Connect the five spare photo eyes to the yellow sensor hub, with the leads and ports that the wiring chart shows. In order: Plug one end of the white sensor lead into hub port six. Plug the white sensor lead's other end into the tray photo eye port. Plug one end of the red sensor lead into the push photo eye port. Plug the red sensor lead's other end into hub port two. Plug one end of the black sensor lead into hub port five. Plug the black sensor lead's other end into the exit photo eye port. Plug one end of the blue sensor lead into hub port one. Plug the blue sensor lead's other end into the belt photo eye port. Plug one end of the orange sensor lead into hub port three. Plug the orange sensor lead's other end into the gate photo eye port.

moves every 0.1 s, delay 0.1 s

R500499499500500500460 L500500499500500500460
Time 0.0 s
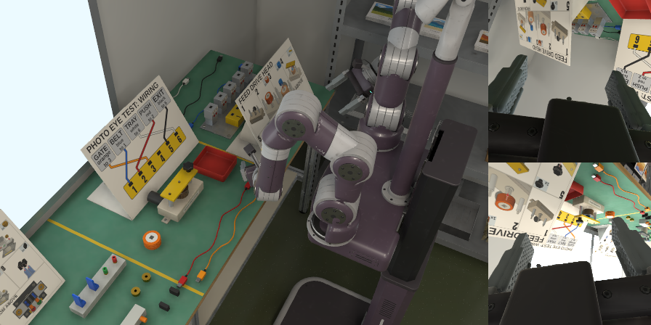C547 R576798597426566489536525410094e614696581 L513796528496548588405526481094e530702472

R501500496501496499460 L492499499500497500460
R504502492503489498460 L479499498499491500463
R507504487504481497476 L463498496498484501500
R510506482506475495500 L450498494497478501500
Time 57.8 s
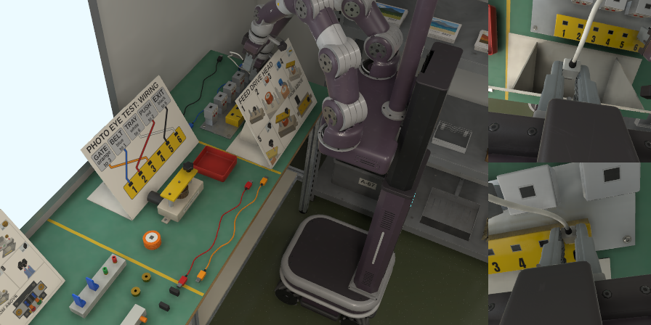C547 R512851692480597510546500589017e559738666 L505796641477597512545500589017e549702586

R501503500
R501504498
R502507496
R505507495
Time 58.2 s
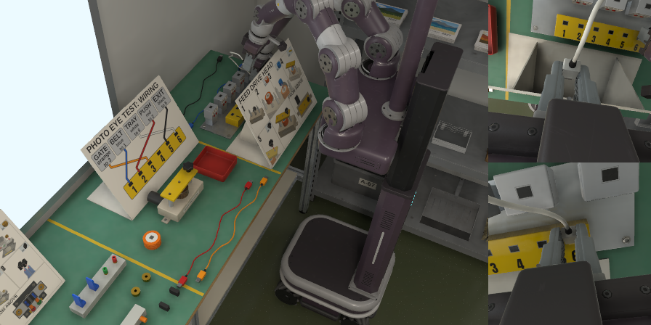C547 R512851692480597511546500589017e559739666 L505796641477597512545500589017e549702586

R508504494
R510503493498500497500
R512502493497499495500
R513500492496499494500
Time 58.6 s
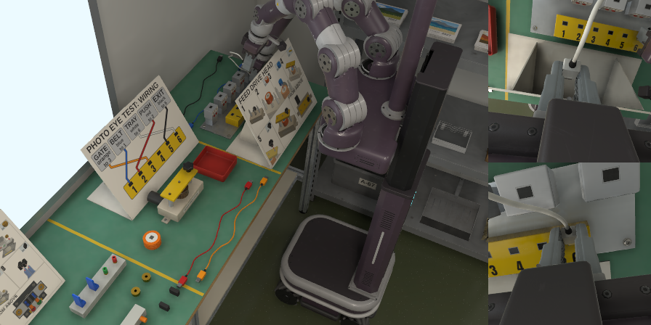C547 R512852692478597512546500589017e559738666 L504797642477597512545500589017e549702586

R514500491496500493500
R513500492496500491500
R512501492495500490500
R511502493495500490500
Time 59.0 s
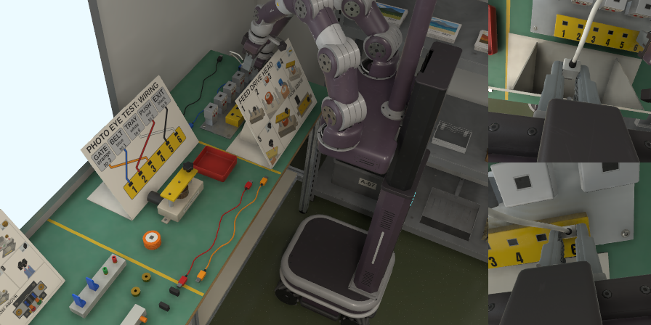C547 R514850690484598509545500589018e559737666 L505796642477597512545500589017e549702586

R510503494494500490500
R510503494494500490500
hold
R507503496498500496500
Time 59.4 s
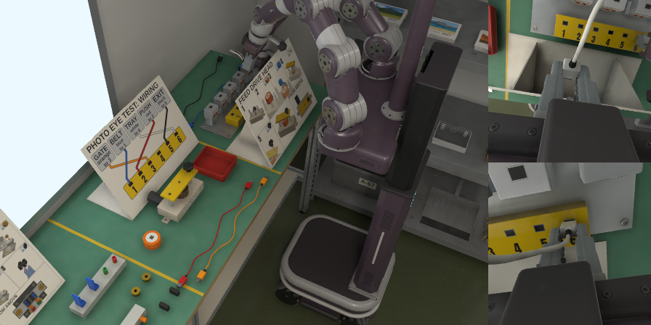C547 R516850689495600503545500589018e558739666 L505796642477597512545500589017e549702586

R506503496
hold
hold
R503503497498500497500
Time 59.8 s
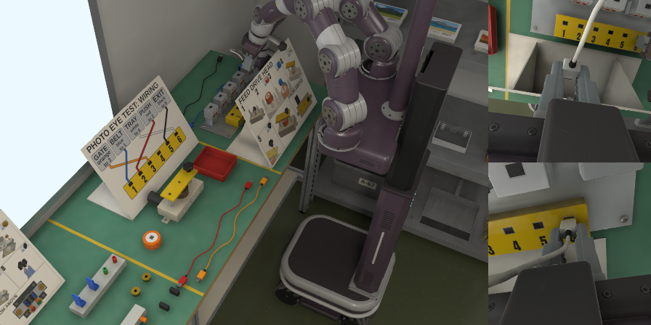C547 R516850689496600502545500589017e557739666 L505796641477597512545500589017e549702586

R502504498
R503507498
R504509497
R505508497500500500500
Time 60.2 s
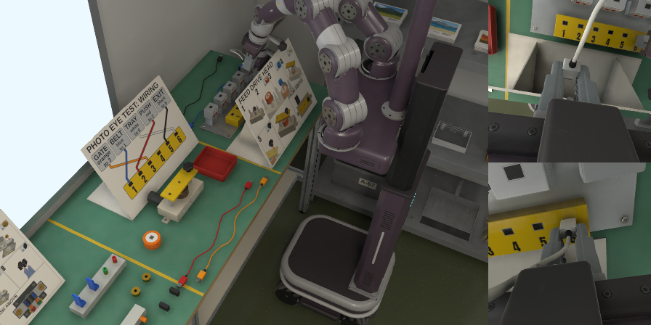C547 R516851689498600501545500589017e557740667 L505796642477597512545500589017e549702586

R506509496502500502500
R506509496502500503500
R506508496501500503500
R503502497499500500500
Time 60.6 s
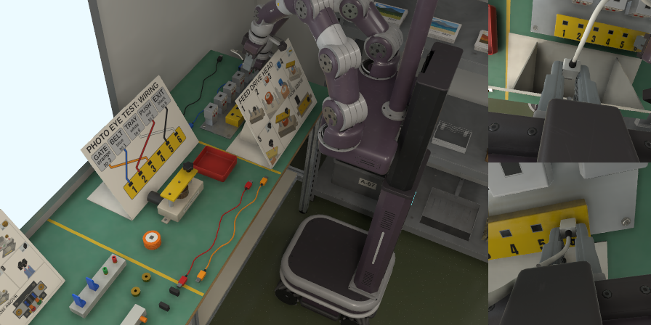C547 R517852689493600505545499589017e558740666 L505796641477597512545500589017e549702586

R501498498498500496500
R500498499498500496500
hold
R501498498
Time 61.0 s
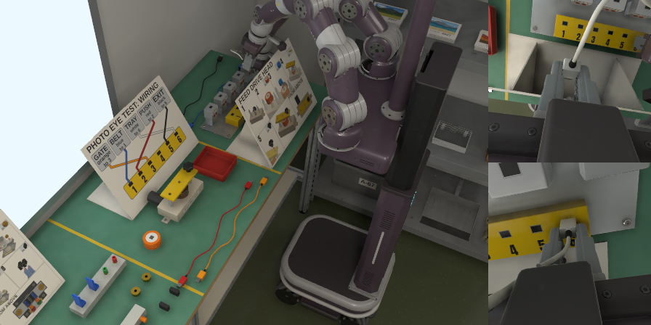C547 R517853689495600503546500589017e557740666 L504797642477597512545500589017e549702586

hold
hold
R501498499
hold
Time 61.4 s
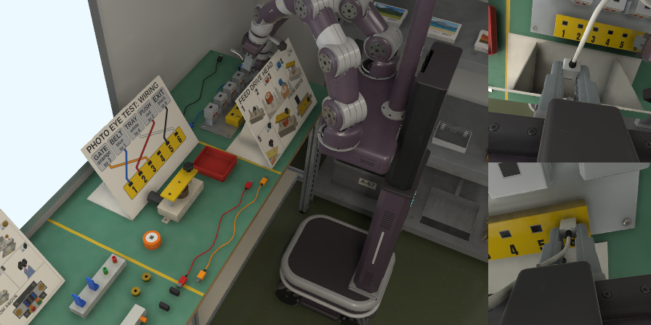C547 R517853689494600503546500589017e557740666 L505796642477597512545500589017e549702586

hold
R500498499500500499515
hold
hold
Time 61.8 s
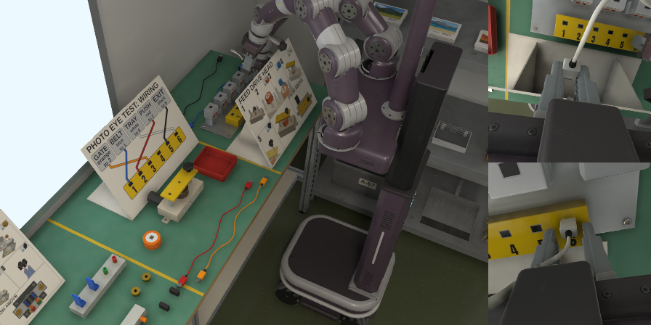C547 R517852689495600502546500589032e557740667 L505796642477597512545500589017e549702586

hold
R500498500
R495490502501500501500
R489480505501500502500
R482469508502500504500
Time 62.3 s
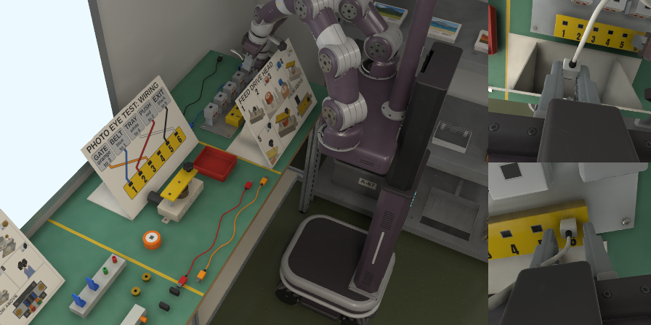C547 R516851690495600503546500589032e557740666 L505796642477597512545500589017e549702586

R478460511503500505500
R481451509502500504500
R490448504501500502500
R514460492501500501500
